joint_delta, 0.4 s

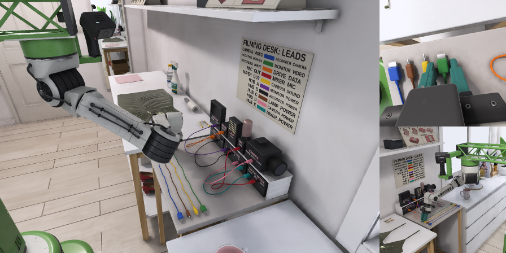R joints 46 69 -118 120 61 -54 -9, 724 178 818, 0 42 -91, 100 1 0, 28. Torso joints 460. Base. Camera 473 -799 1492, 30 82 -48, 94 -35 -1

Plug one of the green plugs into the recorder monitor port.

R500499499499499501500472 B500500500
